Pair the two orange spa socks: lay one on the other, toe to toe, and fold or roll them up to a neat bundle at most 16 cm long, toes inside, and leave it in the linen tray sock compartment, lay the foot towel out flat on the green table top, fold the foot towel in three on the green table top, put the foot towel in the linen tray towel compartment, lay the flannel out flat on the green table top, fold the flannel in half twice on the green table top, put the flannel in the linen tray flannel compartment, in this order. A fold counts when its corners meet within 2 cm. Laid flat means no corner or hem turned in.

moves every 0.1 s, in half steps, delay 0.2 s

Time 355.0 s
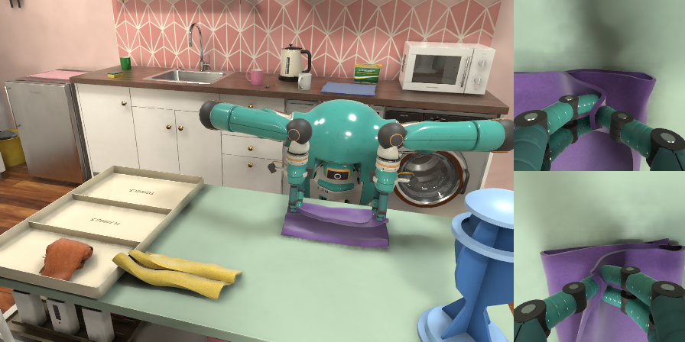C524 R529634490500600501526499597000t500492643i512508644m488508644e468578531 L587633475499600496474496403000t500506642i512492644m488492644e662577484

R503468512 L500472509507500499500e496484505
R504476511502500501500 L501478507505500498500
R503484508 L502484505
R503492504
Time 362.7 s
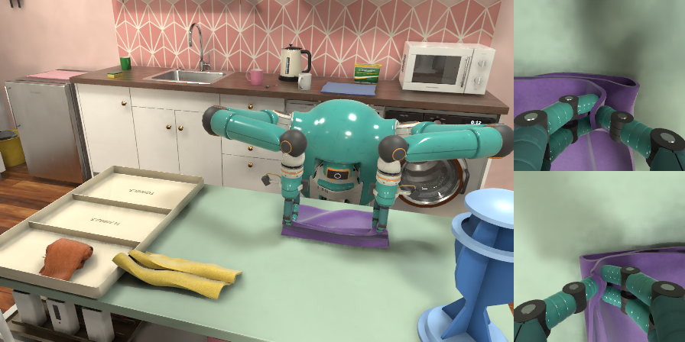C524 R524639477501600503526497597000t500492643i512508644m488508644e470581527 L586639468501600503474503403000t500505642i512492644m488492644e658580482

R500502500 L500502500i500515493
hold
hold
R499498493 L499498493
R497496488t500514493i500490496m500490496 L496496485t500489494i500510496m500510496
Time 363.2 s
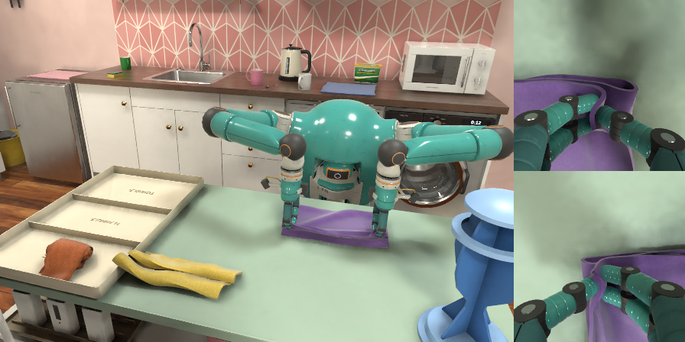C524 R524641476501600503526497597000t500492643i512508644m488508644e470582527 L586641467501600503475503403000t500505642i512492644m488492644e658581481

R495496482t500498500i500504500m500504500 L494496481t500505500i500496500m500496500
R494496479t500492502i500508502m500507502 L494498479t500511503i500493502m500493502
R494496479t500481503i500517502m500517502 L496498480t500521503i500483502m500483502
R496496480t500487503i500509502m500510502 L496496480t500512503i500491502m500491502
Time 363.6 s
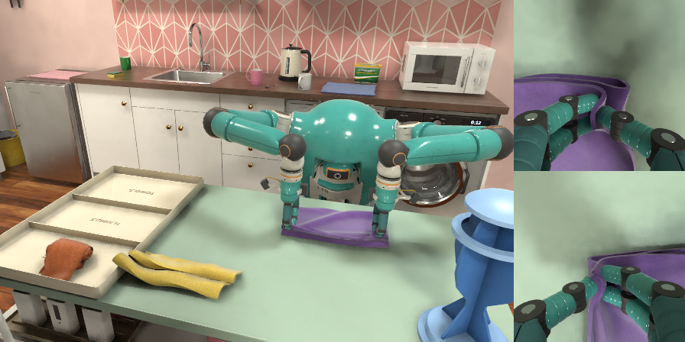C524 R524640474501600503526497597001t500491643i512509645m488510645e471582526 L585641464501600503475503403000t500507642i512491644m488491644e657581481

R496494480t500488501i500511501m500512501 L495492482t500512501i500488501m500488501
R495490482t500486500i500514500m500514500 L494488484t500515500i500485500m500485500
R496478489t500485500i500517500m500516500 L495478491t500516500i500483500m500483500
R499466497 L498466499
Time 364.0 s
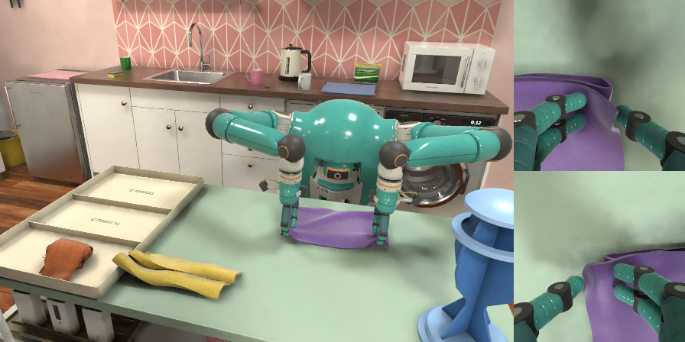C524 R523640470501600503526497597031t500475646i512523647m488523647e473583525 L584640460501600503474503403029t500524645i512478647m488478647e655581480

R501456503i500506500 L501452503
R501450503 L502444505t500502500e499470511
R501448503e508472506 L500446504
R503452504 L500452504
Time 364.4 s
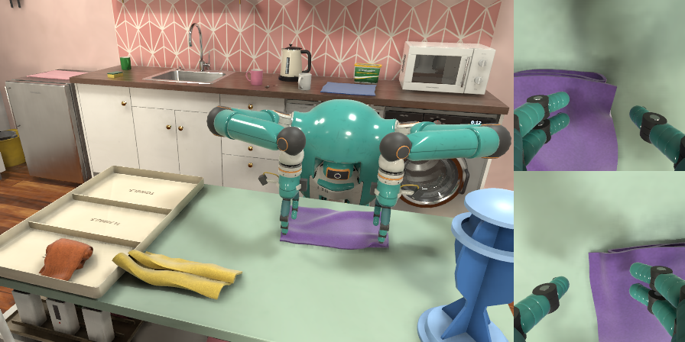C524 R522633468501600502526497597060t500461646i512538647m488538647e474580525 L584633459501600503474503403060t500539645i512462647m488462647e654579481

R500464504 L501466503
R500478504 L501478503
R499488502
hold
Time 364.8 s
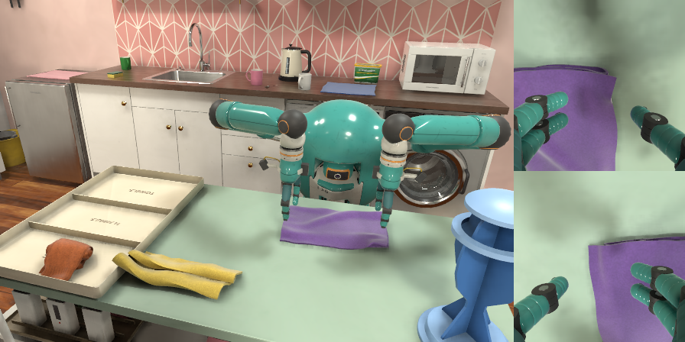C524 R523623469501600502526497597061t500460646i512538647m488539647e476575526 L584623460501600503475503403061t500540645i512462647m488461647e654574483

hold
R502508501503500499500t500501500i500499500m500499500 L499508497497500501500t500496500i500504500m500504500
R504518502505500498500t500504499i500497499m500497499 L497516496t500495500i500505500m500505500
R504530502510500498500t500500499i500499500m500500499 L497526496495500502500t500495500i500505500m500505500
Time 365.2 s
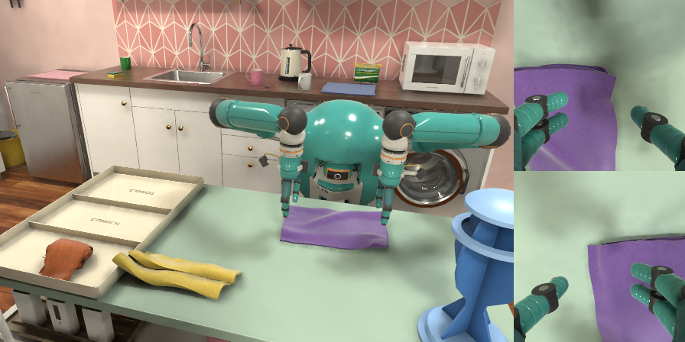C524 R523621470501600503526497597061t500460646i512538647m488539647e476574526 L584621460501600502474503403061t500540645i512462647m488461647e653573483

R504538500512500497500t500500499m500499500 L496534498492500503500t500499500i500501500m500501500
R504544500513500495500t500499500 L496536498490500502500t500493499i500506499m500505499
R504544500513500495500 L496538498492500503500t500498500i500502500m500502500
R502546501513500495500 L498538499492500503500t500494499i500505499m500505499
